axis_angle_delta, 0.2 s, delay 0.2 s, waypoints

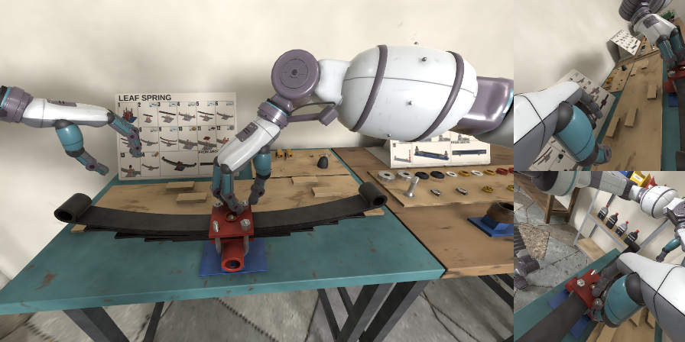R 599 -3 122, -1 0 -100, -35 94 0, 17, tips 21 39 153, 34 76 154, 9 78 154. L 718 298 169, 17 -20 -97, -63 73 -26, 57, tips 21 -19 153, 30 -97 155, 6 -96 155. Base. Head -4 31. Camera 271 -6 390, 85 -6 -52, -7 -100 0

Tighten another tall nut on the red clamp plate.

right position: 0.0 -0.1 -0.1; rotation: -0.83 -0.55 -0.12 0.2; gripper: 0.6; thumb: 0.0 0.4 0.0; index: 0.0 -0.5 0.0; middle: 0.0 -0.6 0.0
left position: 0.0 0.0 0.0; gripper: 5.7; thumb: 0.0 0.0 0.0; index: 0.0 -0.1 0.0; middle: 0.0 0.0 0.0
base: 0.0 0.0 0.0
